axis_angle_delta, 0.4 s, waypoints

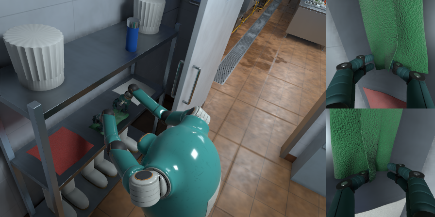R 599 -389 812, 40 7 -91, 90 18 40, 29, tips 0 -24 145, 12 23 146, -12 22 147. L 604 -175 811, 51 -20 -83, -77 32 -55, 29, tips 0 24 145, 12 -23 146, -12 -22 146. Camera -134 662 1950, 27 -72 -64, -86 -48 18

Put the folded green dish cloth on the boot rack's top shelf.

right position: 5.5 0.0 1.6; rotation: 0.17 -0.98 -0.09 3.9; gripper: 2.8; thumb: 0.0 0.0 -0.1; index: 0.0 0.0 0.0; middle: 0.0 0.0 0.0
left position: 5.0 -0.1 1.9; rotation: -0.37 -0.93 -0.02 16.3; gripper: 2.8; thumb: 0.0 0.0 0.0; index: 0.0 0.0 0.0; middle: 0.0 0.0 0.1
